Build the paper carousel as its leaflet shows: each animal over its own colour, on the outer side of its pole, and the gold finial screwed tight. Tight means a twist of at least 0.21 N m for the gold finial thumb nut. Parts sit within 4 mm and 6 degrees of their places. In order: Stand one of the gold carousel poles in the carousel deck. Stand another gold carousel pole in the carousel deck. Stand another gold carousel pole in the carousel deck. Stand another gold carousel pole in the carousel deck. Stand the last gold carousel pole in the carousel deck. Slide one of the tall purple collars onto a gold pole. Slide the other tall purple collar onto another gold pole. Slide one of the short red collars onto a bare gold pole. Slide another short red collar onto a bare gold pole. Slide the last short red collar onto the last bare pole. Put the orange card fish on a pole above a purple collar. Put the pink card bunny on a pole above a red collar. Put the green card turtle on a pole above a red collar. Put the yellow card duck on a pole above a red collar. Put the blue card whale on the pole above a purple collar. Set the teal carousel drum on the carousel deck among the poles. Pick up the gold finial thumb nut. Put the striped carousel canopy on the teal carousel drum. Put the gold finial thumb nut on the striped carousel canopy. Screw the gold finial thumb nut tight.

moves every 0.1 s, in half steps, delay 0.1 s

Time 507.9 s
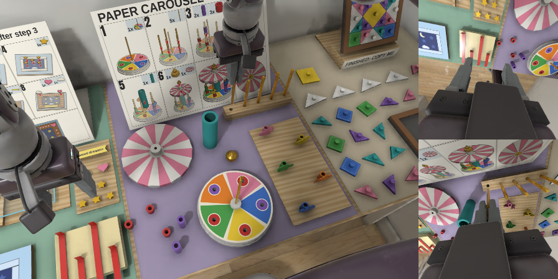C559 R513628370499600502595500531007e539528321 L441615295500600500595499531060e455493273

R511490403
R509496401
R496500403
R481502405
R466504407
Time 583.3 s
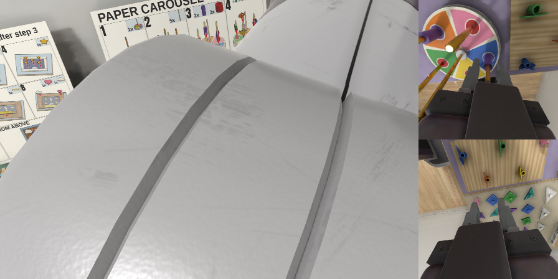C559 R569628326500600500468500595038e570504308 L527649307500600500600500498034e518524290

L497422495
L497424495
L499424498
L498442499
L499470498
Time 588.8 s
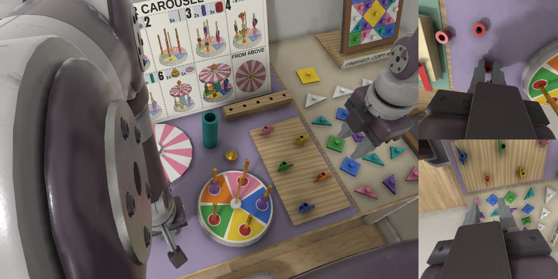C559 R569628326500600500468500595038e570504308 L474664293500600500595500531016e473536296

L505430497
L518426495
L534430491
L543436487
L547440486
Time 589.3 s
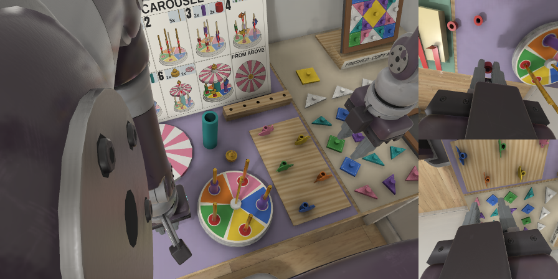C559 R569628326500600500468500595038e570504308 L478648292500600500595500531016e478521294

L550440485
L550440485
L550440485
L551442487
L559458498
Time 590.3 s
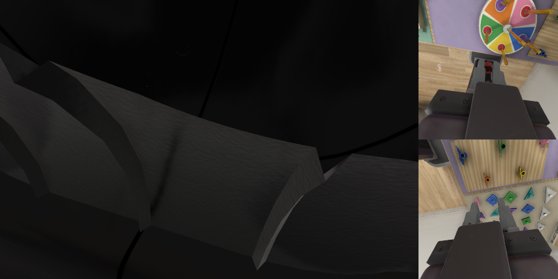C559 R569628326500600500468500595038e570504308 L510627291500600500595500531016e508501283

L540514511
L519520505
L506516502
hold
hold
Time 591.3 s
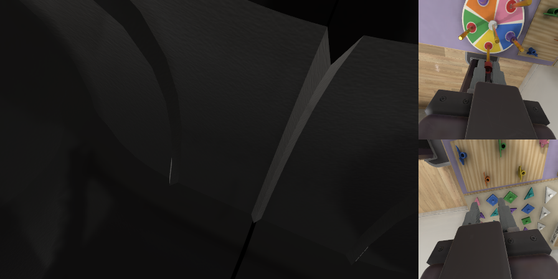C559 R569628326500600500468500595038e570504308 L517632293500600500595500531016e512505284

L498504499
L499504498
L499506498
L499508498
L499508498
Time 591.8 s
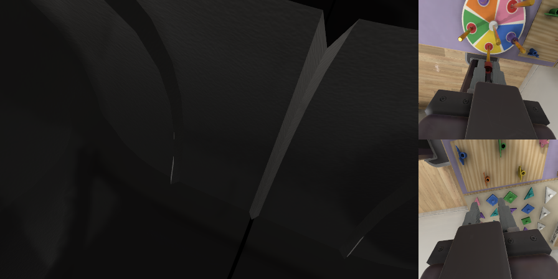C559 R569628326500600500468500595038e570504308 L516633293500600500595500531016e512506284

L497508497
L499508498
L499510498
L501510498
L499510496
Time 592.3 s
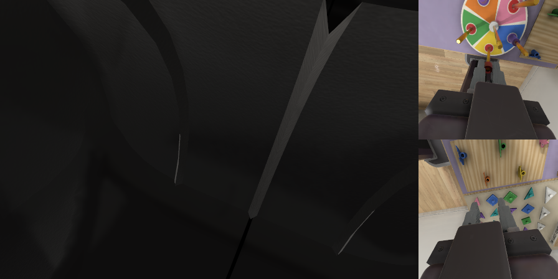C559 R569628326500600500468500595038e570504308 L516636293500600500595500531016e513510285

L499510496
L499510498
L499510498
L499510498
L499510498
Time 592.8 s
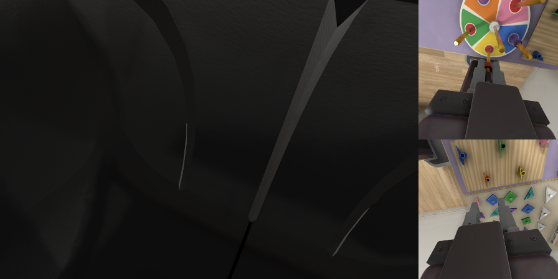C559 R569628326500600500468500595038e570504308 L516639292500600500595500531016e513513285

L499510498
L499510498
L500510500
L501510498
L499510498
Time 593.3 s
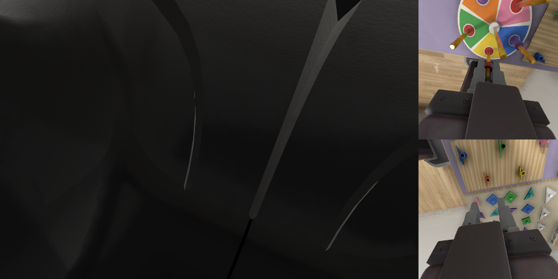C559 R569628326500600500468500595038e570504308 L516642293500600500595500531016e514516286

L499510498
L498512499
L498512499
L499510498
L499510498
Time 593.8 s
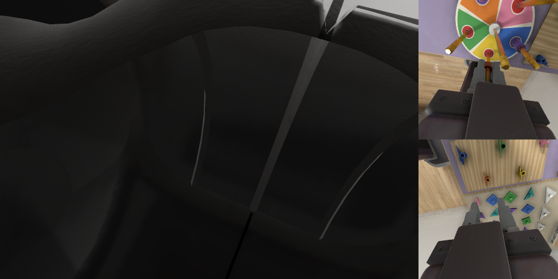C559 R569628326500600500468500595038e570504308 L516646293500600500595500531016e514519287

L501512498
L500512500
L500510500
L499510498
L499510498
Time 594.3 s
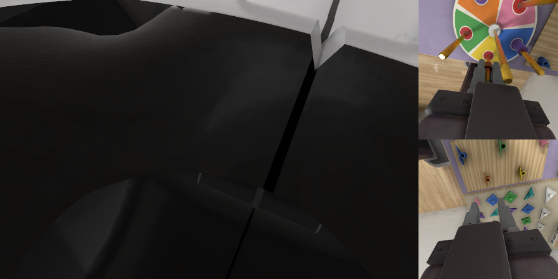C559 R569628326500600500468500595038e570504308 L516649293500600500595500531016e514522288

L499510498
L499510498
L499510498
L499510498
L499510498
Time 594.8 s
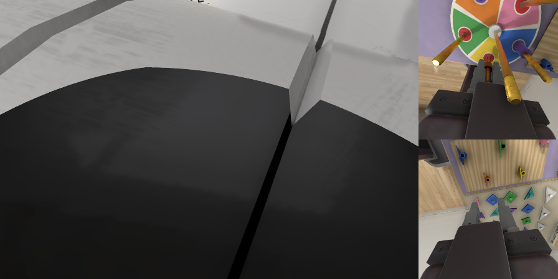C559 R569628326500600500468500595038e570504308 L516652293500600500595500531016e514525289

L499510498
L499508498
hold
hold
hold
L499498498500500500518
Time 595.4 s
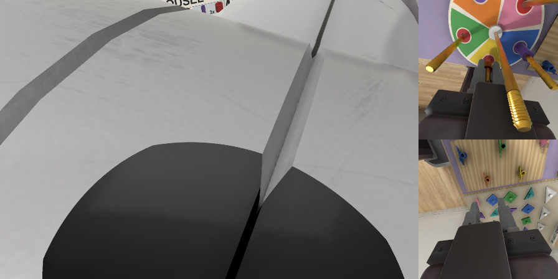C559 R569628326500600500468500595038e570504308 L516654293500600500595500531016e515527289

hold
hold
hold
L499484498
L499454498
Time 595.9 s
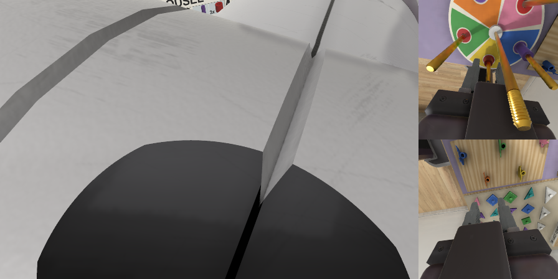C559 R569628326500600500468500595038e570504308 L516654293500600500595500531034e515527289

L499432498
L499424498e487428471
Re500500500 L498422499e480430459
L499420498500500500500
L499434498
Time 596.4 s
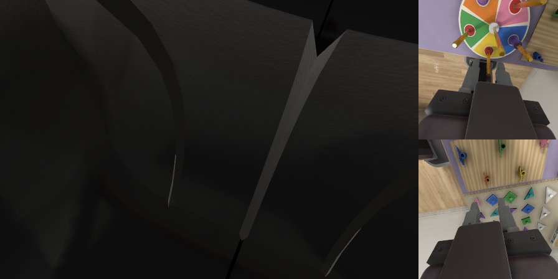C559 R569628326500600500468500595038e571504308 L516638293500600500595500531034e512511283

L499466498
hold
hold
hold
L484496491500500500505
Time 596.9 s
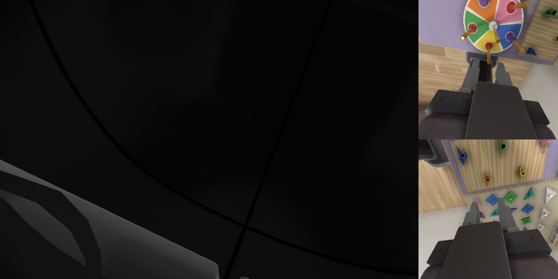C559 R569628326500600500468500595038e570504308 L516629293500600500595500531034e510504279

L466492486
L443488482
L426488481
L418492487
L419498500
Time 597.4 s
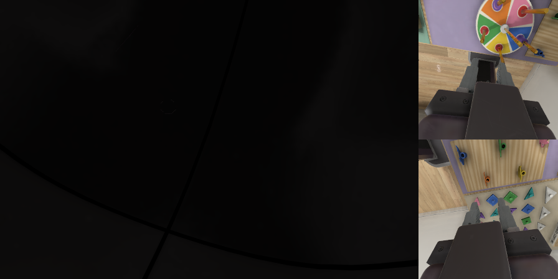C559 R569628326500600500468500595038e571504308 L503627290500600500595500531039e499501280

L421506513500500500504
L423514522
L422516528500500500497
L421514530
L423516530
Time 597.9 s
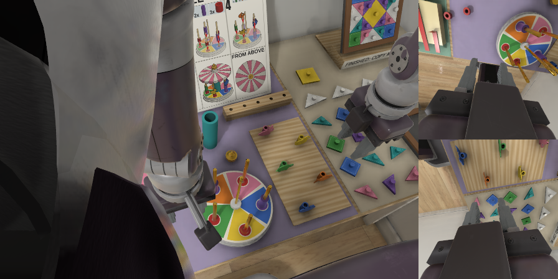C559 R569628326500600500468500595038e571504308 L485630294500600500595500531040e485504286

L425522531
L438538530
L454556531
L465566530
L470570527
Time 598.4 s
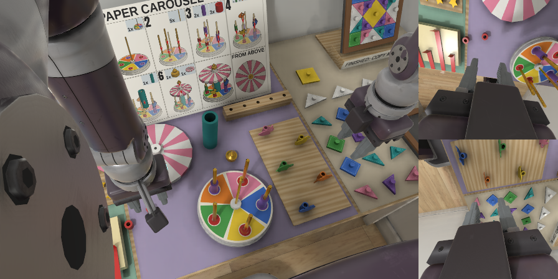C559 R569628326500600500468500595038e571504308 L467642302500600500595500531040e468517294

L478566521
L486560513
L492548506
L498536501
L500518500
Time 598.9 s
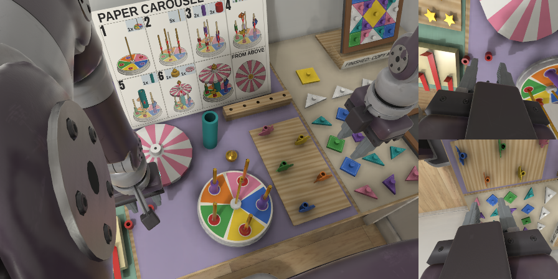C559 R569628326500600500468500595038e571504308 L463657305500600500595500531040e465531298

L500504500
hold
hold
L501510498
L502518499
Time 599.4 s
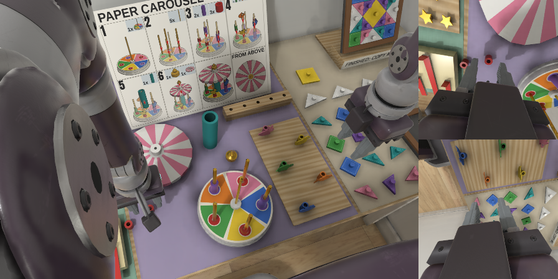C559 R569628326500600500468500595038e571504308 L463659306500600500595500531040e465533297

L502522499
L502522499
L503522497
L501520498
L501512498
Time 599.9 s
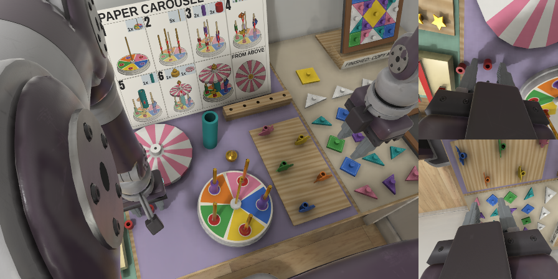C559 R569628326500600500468500595038e571504308 L464665306500600500595500531040e465539298

hold
L501498498
hold
hold
L501498498500500500460
hold
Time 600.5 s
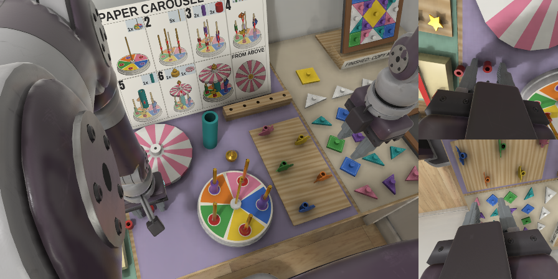C559 R569628326500600500468500595038e571504308 L463666306500600500595500531029e466540298

hold
hold
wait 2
L499484498
L499466498
L501444498
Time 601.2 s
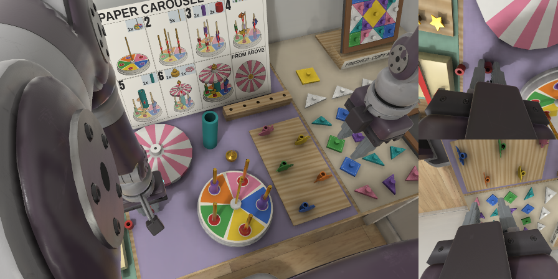C559 R569628326500600500468500595038e571504308 L463663306500600500595500531016e465536297

L504432501
L515428506e517434492
L528432510
L538436513
L542436514
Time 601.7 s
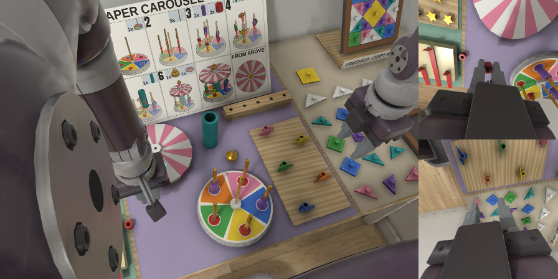C559 R569628326500600500468500595038e570504308 L468646308500600501595500531016e471519296

L542436514
L540434513
L542434514
L546438515
L555456518
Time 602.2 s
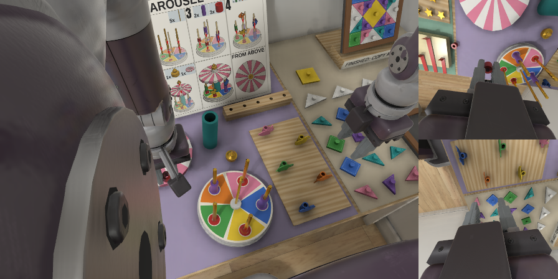C559 R569628326500600500468500595038e570504308 L479629312500600501595500531016e481505291

L565476520
L571490522
L573496522
L575500521
L575500521
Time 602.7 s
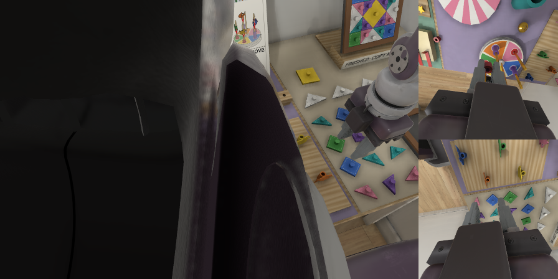C559 R569628326500600500468500595038e570504308 L495626317499600500595501531016e491503291

L576504519
L575506515
L568510509
L555512505
L533520501
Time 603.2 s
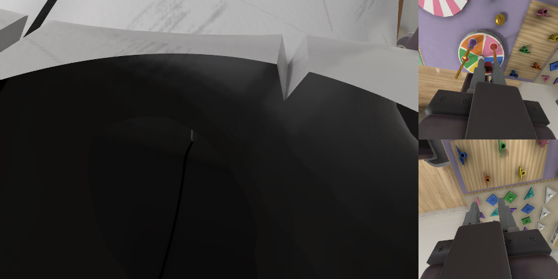C559 R569628326500600500468500595038e570504308 L515628321500600500595501531016e506508292

L515522500
L504516499
hold
hold
hold
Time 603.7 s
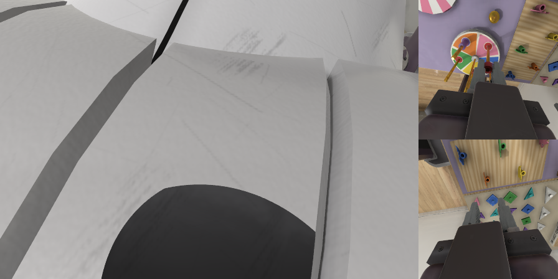C559 R569628326500600500468500595038e570504308 L517632322500600500595500531016e508511293

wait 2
L499500498
L499502498
L499504498
L499506498
L499506498
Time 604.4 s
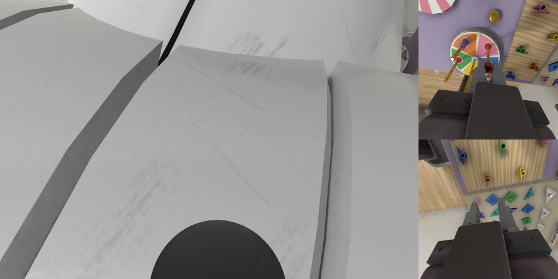C559 R569628326500600500468500595038e570504308 L517632322500600500595500531016e508512293

L499506498
L499508498
L499508498
L499510498
L499510498
